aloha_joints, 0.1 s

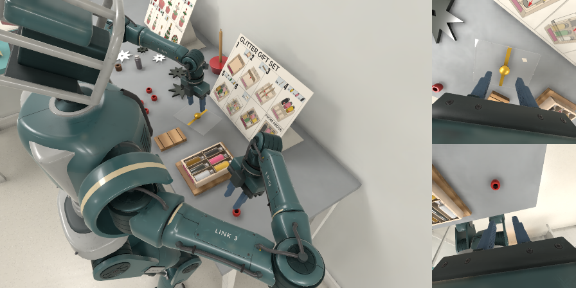R joints 84 56 -94 120 -74 95 -116, 297 -214 133, -43 -1 -90, 0 -100 0, 35. L joints 82 56 -96 112 -99 80 -104, 415 236 82, 0 0 -100, 33 -94 0, 52. Torso joints 400. Base. Camera 55 -528 868, 32 54 -78, 86 -51 0
[1.423, 0.971, -1.670, 1.951, -1.731, 1.395, -1.808, 0.47, 1.470, 0.972, -1.638, 2.091, -1.298, 1.667, -2.018, 0.32, 0.400, 0.000, 0.000, 0.000]

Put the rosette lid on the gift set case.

[1.402, 0.960, -1.679, 1.937, -1.749, 1.376, -1.809, 0.47, 1.470, 0.971, -1.638, 2.090, -1.298, 1.667, -2.019, 0.32, 0.400, 0.000, 0.000, 0.000]
